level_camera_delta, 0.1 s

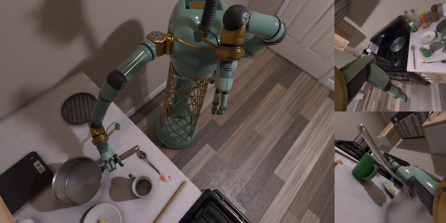R -174 806 132, 30 79 -53, 22 -60 -77, 0, tips 54 82 65, 19 43 69, 4 40 65. L 155 457 275, 0 100 0, 0 0 100, 81, tips 13 10 103, 18 -89 104, 3 -89 105. Camera 875, 4 90 44, 100 -5 0

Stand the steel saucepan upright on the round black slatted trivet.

R499496499500500501500t500499501i500499496m500499495 L500500500
